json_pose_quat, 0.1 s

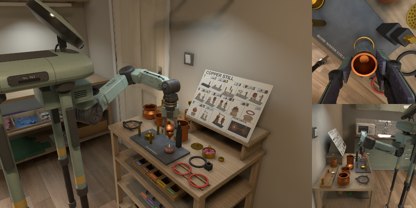R 565 -223 132, 0 0 -100, 72 -70 0, 40. Base. Camera -121 -1011 715, 56 74 -38, 80 -61 0
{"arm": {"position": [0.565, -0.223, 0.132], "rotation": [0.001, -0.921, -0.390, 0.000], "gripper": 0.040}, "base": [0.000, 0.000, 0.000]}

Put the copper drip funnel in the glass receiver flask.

{"arm": {"position": [0.565, -0.223, 0.130], "gripper": 0.032}}
